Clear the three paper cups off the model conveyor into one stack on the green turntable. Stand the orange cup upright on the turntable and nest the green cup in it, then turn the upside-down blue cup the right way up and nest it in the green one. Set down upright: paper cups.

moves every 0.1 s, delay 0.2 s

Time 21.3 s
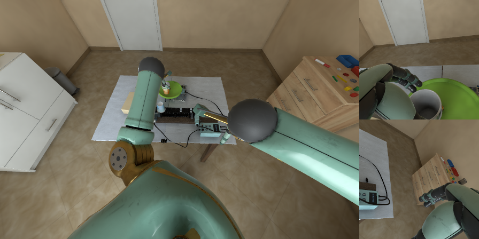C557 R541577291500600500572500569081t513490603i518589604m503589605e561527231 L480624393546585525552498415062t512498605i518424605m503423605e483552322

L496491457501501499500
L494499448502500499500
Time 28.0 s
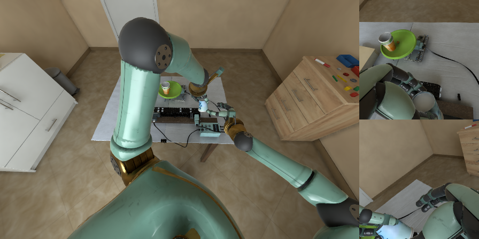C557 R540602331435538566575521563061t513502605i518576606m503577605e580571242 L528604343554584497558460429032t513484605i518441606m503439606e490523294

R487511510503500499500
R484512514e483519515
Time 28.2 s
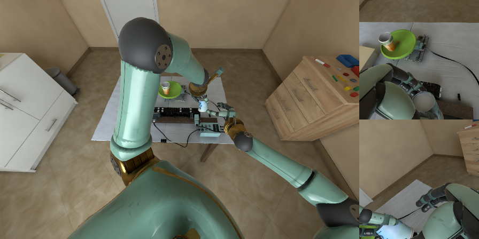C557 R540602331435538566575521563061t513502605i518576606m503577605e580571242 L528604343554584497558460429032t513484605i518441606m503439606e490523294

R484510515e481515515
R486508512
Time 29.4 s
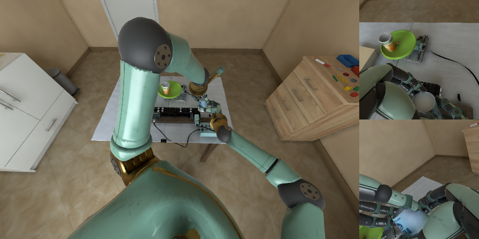C557 R530609340435537567575519563039t513513605i518563606m503565605e569579251 L529603343553584497558460429033t513485605i518441606m503439606e490523294

R499500497501499499500t501515497i500489498m500493499 L497479508t500511500i500487500m500489500
R497498496506497493500t500510499i500492499m500495500 L498481507t500514500i500483500m500485500
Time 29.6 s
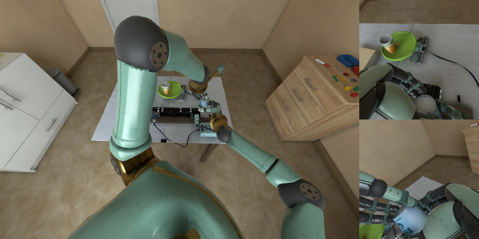C557 R530609340435537566575519563034t513515604i518561605m503564605e569579251 L528601344554584496558460429037t513486605i518439606m503437606e488522294

R496496495511495486500t500506499i500494499m500496500 L499485505t500511499i500487499
R494493493517492477500t500504500i500497500m500498500 L499490501500501501500t500505499
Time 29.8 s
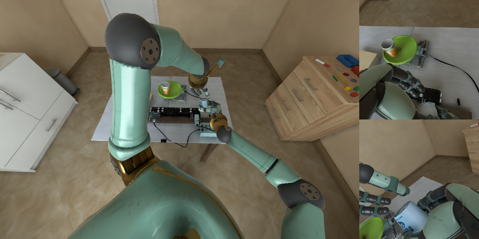C557 R530609340435537566575518564032t513517604i517561605m503563604e569579250 L528597347554584496558460429046t513491605i518433606m503432606e485522295

R491491491522489470500t500502500i500498500 L500494497500502503500
R489490491525487467500t500501500i500499500m500499500 L500494493499502505500
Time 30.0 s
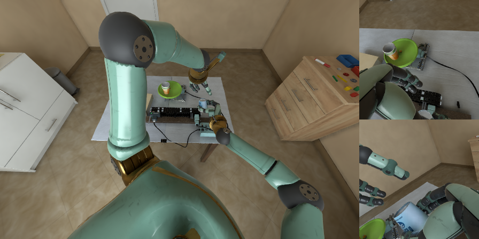C557 R529608340436538567574505568031t513517604i518560605m503561605e570580250 L528593348554584496558460429065t512500605i518422606m503422606e484522295

R489490491526487466500t500501500 L499492490498503507500
R489490490527487465500t500501500i500501500 L498490488498505509500
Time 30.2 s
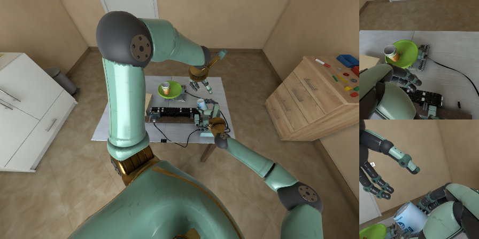C557 R527606338440541568566477572032t513516604i518560605m503561605e571582249 L528592348552585495558461428068t512501604i518421605m503420606e484521295

R488490490527486464500t499500500m501500500e501510496 L498489487497505511500
R488490490527486464500e500503499 L499487486497506512500
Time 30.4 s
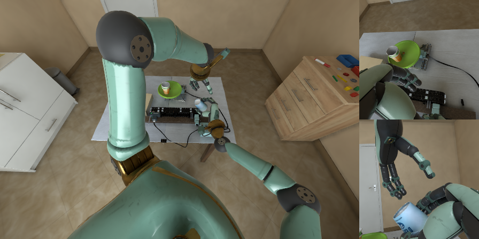C557 R525604337443542571549448570033t513515605i518560605m503562605e571585248 L527590346547588493558463428068t512501604i518421605m503420606e484521294

R489490490528486464500e498493504 L498487485497506512500
R488489490528486463500t501500500e497485506 L498487485497506512500
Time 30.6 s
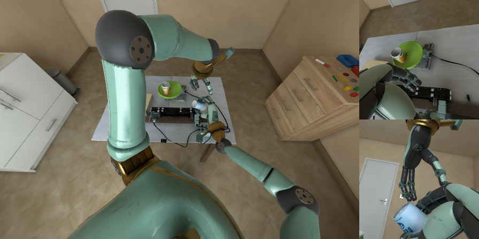C557 R523602335448542574524424560034t513515605i518561605m503562605e572587247 L526588344539591489559466426068t512501604i518421605m503420606e485521293

R487490489528486463500m499500500 L498487485496506513500
R489491490526487466500 L498487486496506512500
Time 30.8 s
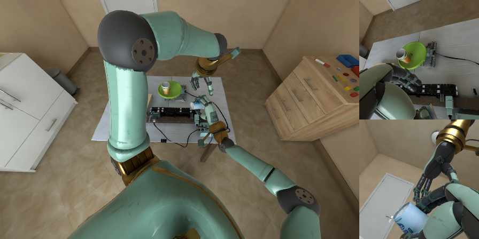C557 R521600334451540578495410543035t512514605i518561605m504562605e572585248 L526585340530594485558470424068t512501604i518421605m503420606e486520291

R490492491522488470500 L499489487497506511500
R492493492518490475500 L499490488498505510500
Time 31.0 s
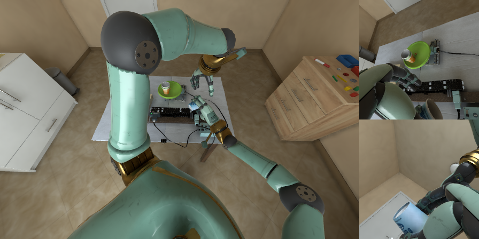C557 R518598332454536581465408521035t513514605i518561605m504562605e571581249 L525582337520596482557473423068t512501604i518421605m503420606e488520290

R494494493515492480500t499500500 L499492489498504508500
R495495494512494485500 L499494492498503505500
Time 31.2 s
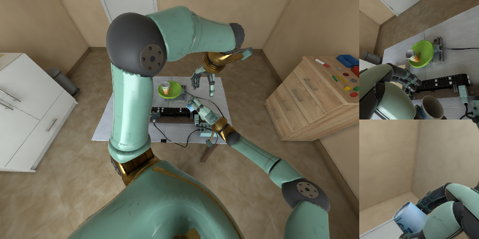C557 R517597331454533583448415505036t513514605i518561605m503563605e570576251 L525580335513597479556475421068t512501604i518421605m503420606e489520289

R496497495508496489500 L499496495499502503500
R497499496504498494500
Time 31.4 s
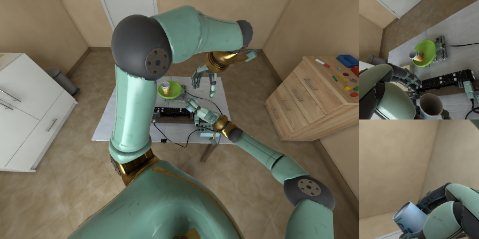C557 R515595329454530584432428488036t513513605i518561605m503563605e568572252 L524578333503597477555479419068t512501604i518421605m503420606e491521288

R499499497 L500500498500500501500
hold
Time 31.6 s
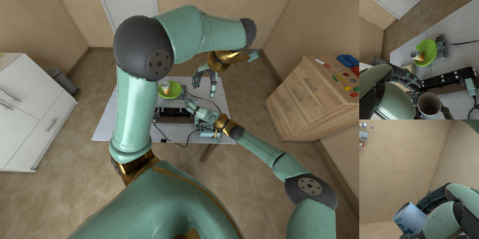C557 R514594329454528584426435481036t513513605i518561605m503563605e568570252 L524577332501597476554479418068t512501604i518421605m503420606e491521288

hold
R500500498 L493514503
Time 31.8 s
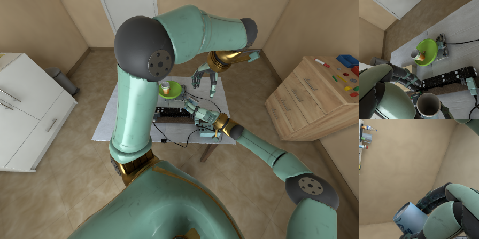C557 R514594328454528584425437480037t512513605i518561605m503563605e568570252 L524577332500597476554480418068t512501604i518421605m503420606e492521288

L486527507500500501500e496504513
Rt500501500 L485526503
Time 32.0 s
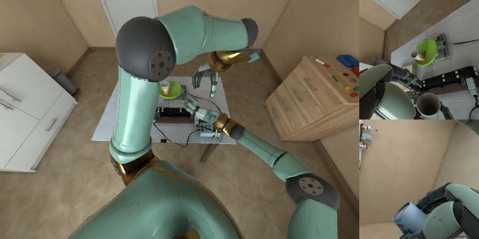C557 R514594328454528584425437480037t512513605i518561605m503563605e568570252 L524577332500597476554480418068t512501604i518421605m503420606e492521288

L488520498
L491513494
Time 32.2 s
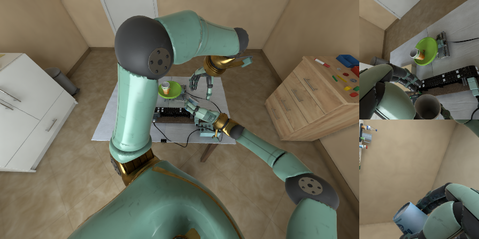C557 R514594329454528584425437480037t512513605i518561605m503563605e567570252 L521583334499597475554480418068t512501604i518421605m503420606e490521290

L494508492t500495500i500506500m500504499
L496505494t500487500i500513500m500511499
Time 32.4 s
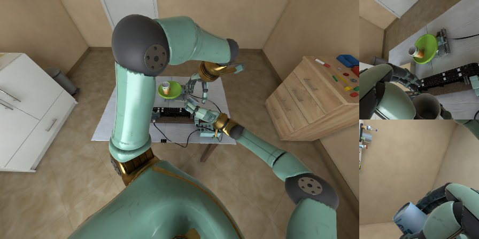C557 R514594328454528584425437480037t512513605i518561605m503563605e568570252 L519588333499597475554480418068t512501604i518421605m503420606e490521290

L497503497m500512500
Lt500494500i500503500m500502500
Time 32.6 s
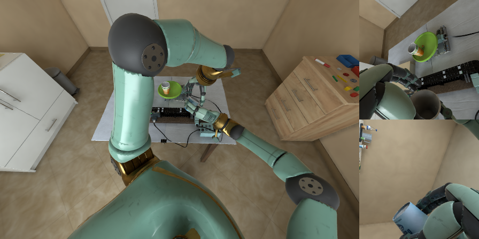C557 R514594328454528584425437480037t512512605i518561605m503563605e568570252 L517590332499597475554480418066t513500604i518422605m503421605e489521290

Lt501484498i499510499m500505499
R500499497t500501500 Lt502472494i499518497m500508498
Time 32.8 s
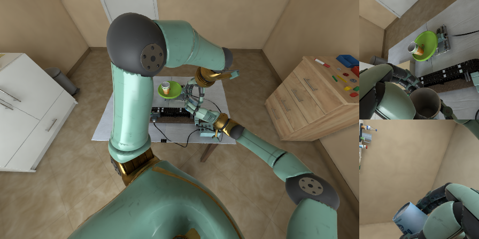C557 R514594329454528584425437480037t512512605i518561605m503563605e568570252 L516591332499597476554480418048t513491604i518431605m503430605e489520290

R501498495t500499500i500501500m500501500 Lt503467490i499522495m500511498
R503497492t500498500i500502500m500502500 Lt502475493i500518496m500506499
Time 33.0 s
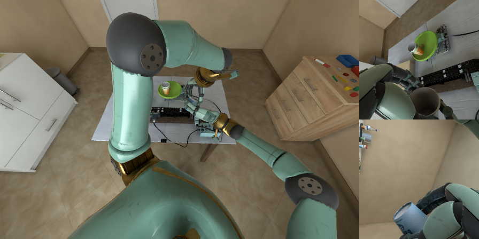C557 R514594329454528584425437480037t512512605i518561605m503563606e568570252 L516591332499597475554480418044t513488604i518433605m503430605e489520290

R506496488t500497500i500504500m500504500 L500499498t502480495i500516497m501506499
R509494481t500495500i500505500m500505500e516496489 L503494504501500499500t501489498i500511499m501504500
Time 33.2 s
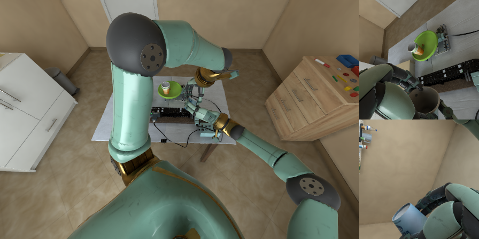C557 R514594328454528584425437480038t512512605i518562605m503563606e568570252 L516591332499597475554480419038t513484604i518434605m503434604e489520290

R512492476t500489500i500513500m500512500 L503491511503498499500t501494499i499508499m500502500
R514491473t500492500i500512500m500511500 L491500522509491497500t501497500i499505500m500500501
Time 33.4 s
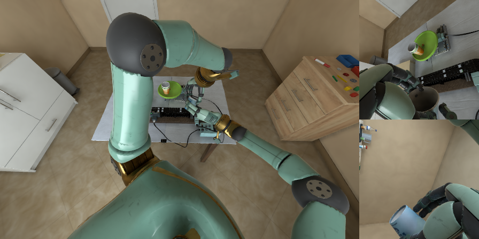C557 R515593326454528584425437480041t512510605i518563605m503565606e570569250 L516590332499597475554480418034t513482603i518435605m503435604e489520290

R513492474 L477512532515483495500t501499501i500503500m500499501
R508495480 L467520539519479493500t501500500i500502500
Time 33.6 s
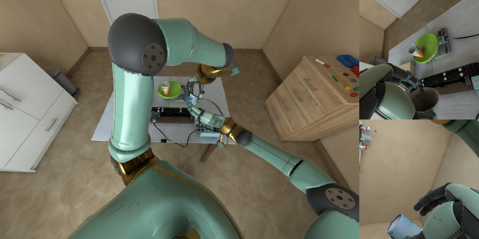C557 R518591321454528584425437480051t512506605i518569606m503570606e576567246 L517588335500597477555481419034t513482604i518436605m504436604e489521290

R504497488 L462523541521477492500i500501500m500499500e509509512
R501498494 L461523541521477492500t500500499m500499500
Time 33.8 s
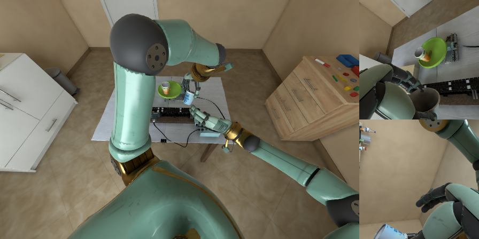C557 R521589316454528584425437480062t512502605i518576605m503577606e579564242 L512591343506599488564487425036t513484604i518436605m504435605e489521291

L462521539521478493500i500500499
L465518533519480494500t499500500m500499500
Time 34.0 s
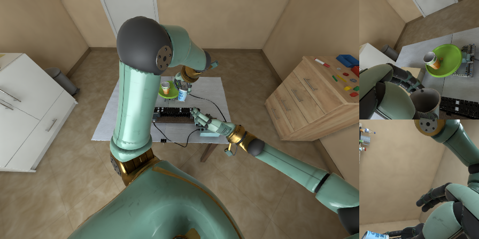C557 R522589313454528584425437480064t512501605i518577605m503578606e581563240 L505596353512599505576493435037t513485604i518436605m504435605e490523294

L469516527517482495500t500500501
L474513522514485496500i500500501m500499500
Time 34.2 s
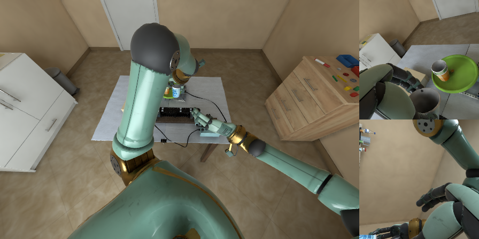C557 R522589313454528584425437480064t512501605i518577605m503578606e582563240 L496601362516596522586498449039t513486604i518436605m504434605e495526296

L478510518512488497500
L483507513509491497500i500501501
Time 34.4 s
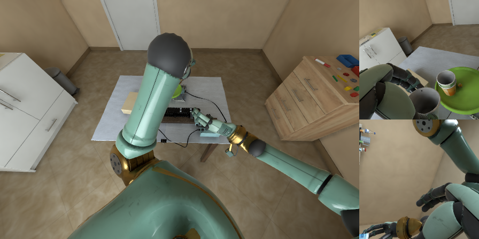C557 R522589313454528584425437480064t512501605i518577605m503578606e582563239 L489604369516592535592500461040t512486604i518435605m504434605e499530299

L489505508506494498500i500502500m500501500
L494502503
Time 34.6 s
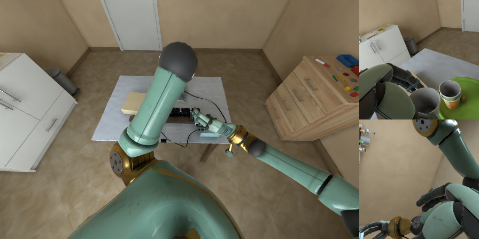C557 R522589313454528584425437480064t512501605i518577605m503578606e581563239 L484607374514588545595500469041t513487605i518434605m504433605e502534302

L498500499502499500500
hold
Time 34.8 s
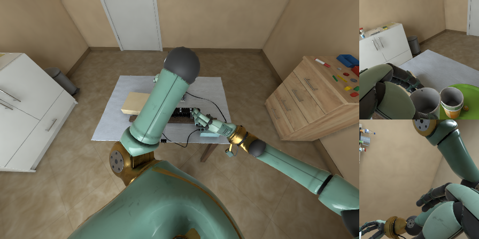C557 R522589313454528584425437480064t512501605i518577605m503578606e582563239 L482608376514586549597500474041t513487605i518435606m504433605e503537304

hold
R500500498 L498501510500500501500e490505513
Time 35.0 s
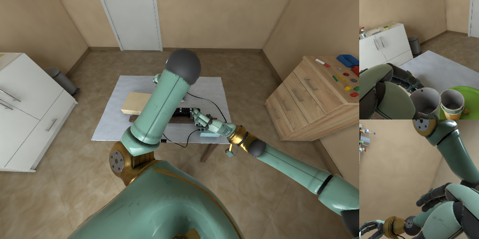C557 R522589313454528584425437480064t512501605i518577605m503578606e582563239 L481608376513585550597500475040t513487605i518435606m504434605e504537304

L497503523
L496504530501500501500
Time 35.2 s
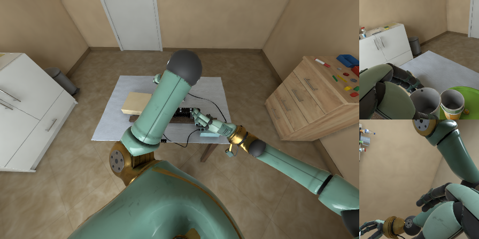C557 R522589313454528584425437480064t512501605i518577605m503578606e582563239 L481608376513585551597500475040t513487605i518435606m504434605e504538304

L496505529
L497506521501500501500
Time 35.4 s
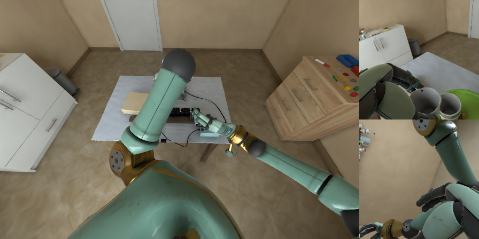C557 R522589313454528584425437480064t512501605i518577605m503578606e581563240 L481609382512586550597501475040t513487605i518435606m504434605e500539309

L499509513
L500513505
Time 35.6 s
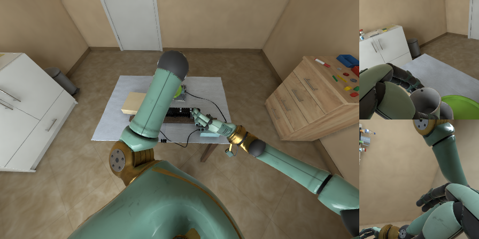C557 R522589313454528584425437480064t512501605i518577605m503578606e582563239 L480610389512586550597502475040t513487605i518435606m504434605e497543313

L500515499
L500516498
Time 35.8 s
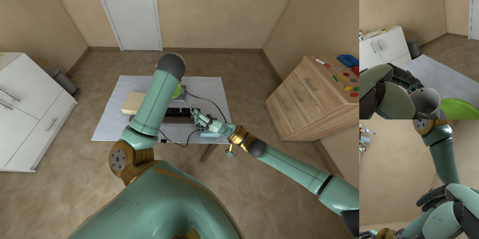C557 R523589312454528584425437480064t512501605i518577605m503578606e582563239 L480612392511586551597502475040t513487605i518435606m504434605e496547315

L500515498
L499511498
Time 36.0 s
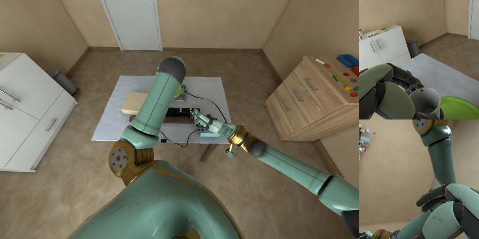C557 R523589312454528584425437480064t512501605i518577605m503578606e582563239 L480616393511585551597502475040t513487605i518435606m504434605e497549317

L499507498i500501500
Lt500499500
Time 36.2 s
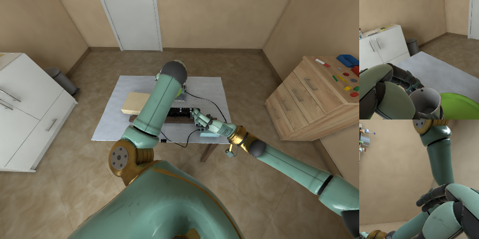C557 R522589312454528584425437480064t512501605i518577605m503578606e582563239 L480619393511585551597503475040t513487605i518435606m504434605e498552317

L500500497t500501500i500499500m500499500
Lt500502500i500498500m500497500
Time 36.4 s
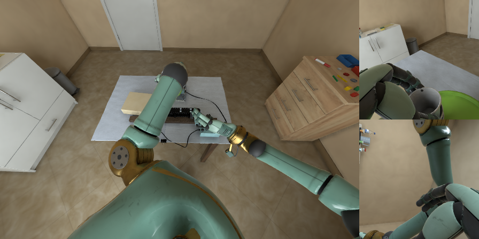C557 R522589312454528584425437480064t512501605i518577605m503578606e582563239 L479621393511585551597502475041t513487605i518435606m504434605e498554318

Lt500504500i500496500m500496500
Lt500505500i500495500m500495500
